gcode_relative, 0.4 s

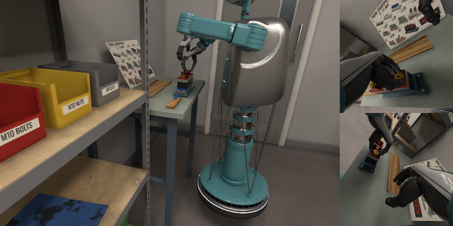R 396 -270 1016, 0 1 -100, 56 83 1, 52, tips 15 13 125, 24 80 125, 7 80 125. L 348 -86 973, 0 0 -100, -97 -25 0, 19, tips 15 -30 124, 23 -64 125, 6 -65 125. Base. Camera 297 1230 1210, 11 -92 -37, -99 -13 3

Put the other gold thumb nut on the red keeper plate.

T1 G91 G1 X0.0 Y0.0 Z0.0 A0.0 B0.0 C0.0 S52.5
T2 G91 G1 X-0.4 Y0.8 Z0.1 A0.1 B-0.2 C-15.4 S4.6
